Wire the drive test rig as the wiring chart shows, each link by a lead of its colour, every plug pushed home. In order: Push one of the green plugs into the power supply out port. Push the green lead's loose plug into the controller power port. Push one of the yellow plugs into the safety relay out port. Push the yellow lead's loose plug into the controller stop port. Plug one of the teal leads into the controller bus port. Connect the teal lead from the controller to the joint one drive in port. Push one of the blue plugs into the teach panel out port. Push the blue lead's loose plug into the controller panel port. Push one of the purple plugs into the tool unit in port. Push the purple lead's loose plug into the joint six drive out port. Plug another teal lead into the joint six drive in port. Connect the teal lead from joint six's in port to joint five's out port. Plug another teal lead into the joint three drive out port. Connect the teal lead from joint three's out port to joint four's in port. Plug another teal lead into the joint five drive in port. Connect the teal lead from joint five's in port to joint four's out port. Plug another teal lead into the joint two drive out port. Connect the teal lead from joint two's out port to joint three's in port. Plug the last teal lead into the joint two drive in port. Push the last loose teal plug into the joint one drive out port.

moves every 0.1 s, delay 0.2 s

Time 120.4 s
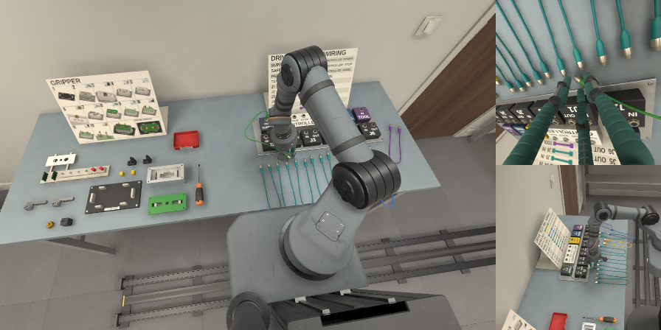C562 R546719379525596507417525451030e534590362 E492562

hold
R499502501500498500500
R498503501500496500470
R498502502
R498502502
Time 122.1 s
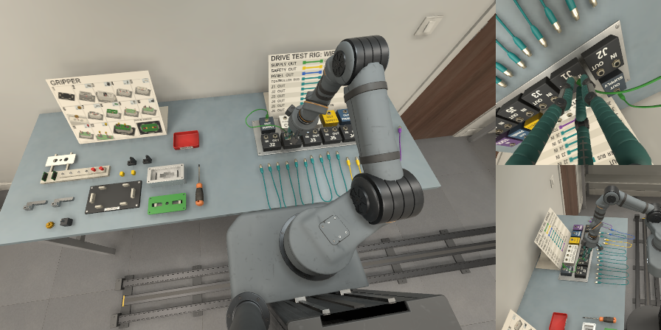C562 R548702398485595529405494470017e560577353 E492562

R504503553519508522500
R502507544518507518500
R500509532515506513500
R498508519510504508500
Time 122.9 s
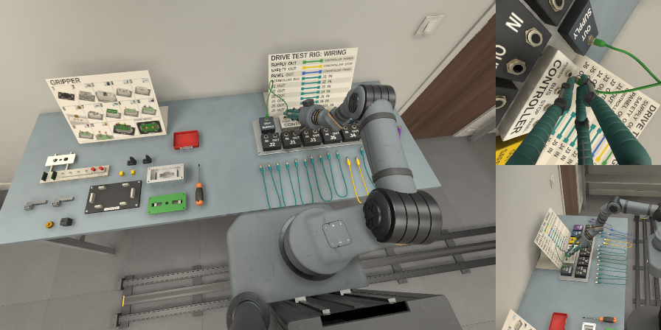C562 R549704428457562565411461478016e580606350 E492562

hold
hold
R500501501501500500500
R499503501503500502500
R498505500504500504500
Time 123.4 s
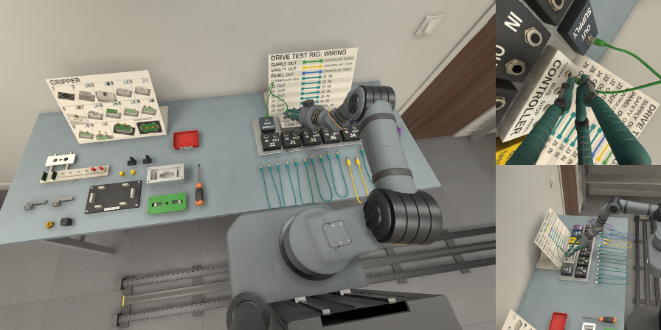C562 R549704428456562565411460478017e580607350 E492562

R498505500
R499505500
R500504501
R500504500
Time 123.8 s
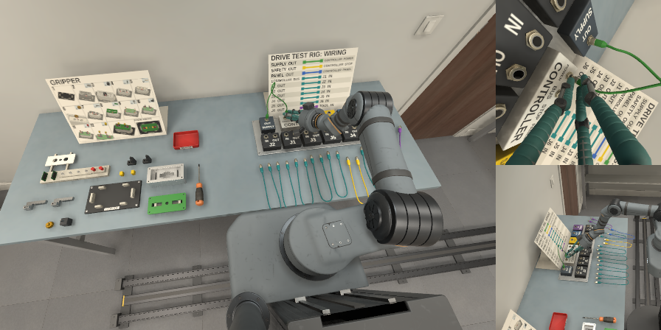C562 R548706428454558567412458477016e581611350 E492562

R500503499497500497500
R501503499493500494500
R501502498491500493500
R502502498491501494500
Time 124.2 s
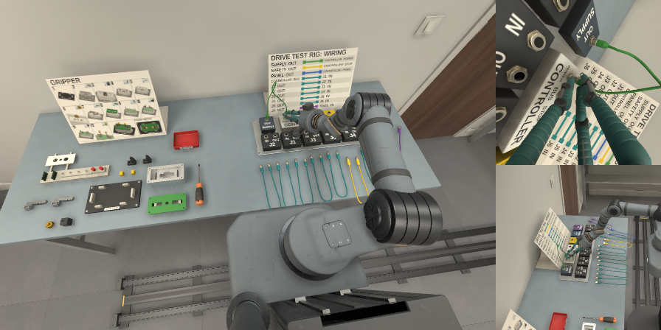C562 R548707429454558568412458476017e580612351 E492562

R502502498491501494500
R502503497491500494500
R501506497494500496500
R501509497
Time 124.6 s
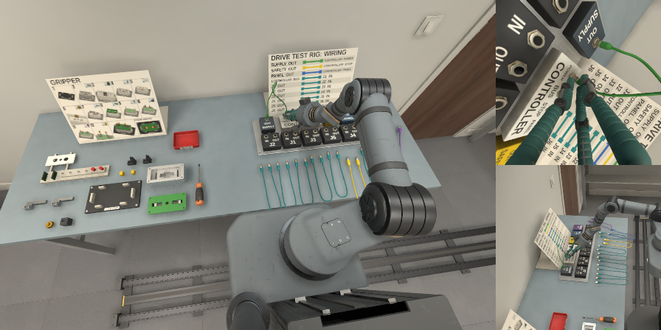C562 R548707428461571559408465481017e577603355 E492562

R500513497497501500500
R500515497
R499514498497500499500
hold
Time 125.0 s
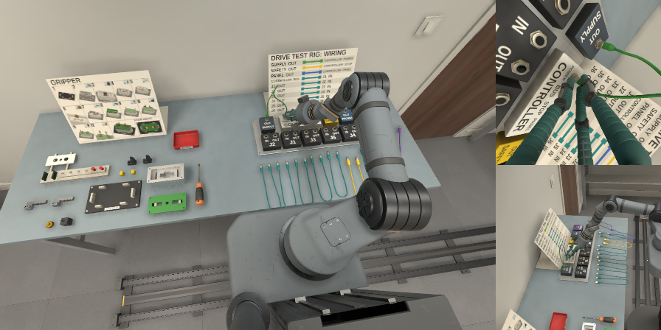C562 R548708429463575556407467483017e575602358 E492562

R500507498498500499500
R500503499
R500502499
R500502499499500499500
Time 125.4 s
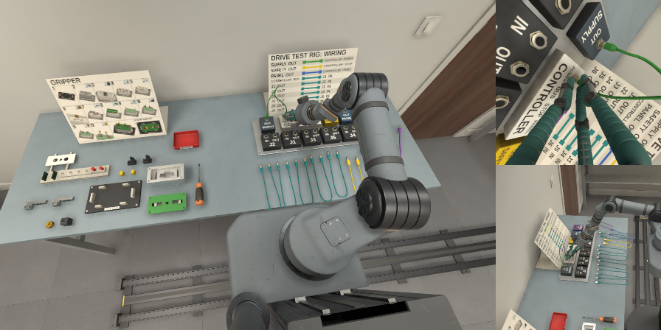C562 R548708429463575556407467483017e575603358 E492562

hold
hold
hold
hold
